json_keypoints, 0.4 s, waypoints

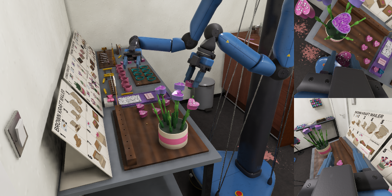R 593 -235 260, 42 86 -29, 90 -44 0, 57. L 416 70 244, 44 1 -90, 22 -97 10, 42. Base. Camera 899 829 660, -30 -83 -48, -93 37 -6
{"right": {"points": [542.8, -338.1, 294.7, 558.8, -218.1, 260.0, 627.9, -252.0, 259.8]}, "left": {"points": [364.1, 69.1, 351.5, 423.4, 40.1, 246.6, 409.5, 99.9, 240.4]}, "base": [0.0, 0.0, 0.000]}

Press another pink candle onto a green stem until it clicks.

{"right": {"points": [542.9, -338.0, 294.7, 559.0, -218.0, 260.0, 628.0, -251.9, 259.7]}, "left": {"points": [362.9, 119.0, 363.8, 423.6, 87.5, 261.9, 424.1, 139.2, 259.3]}, "base": [-0.1, 0.0, 0.000]}
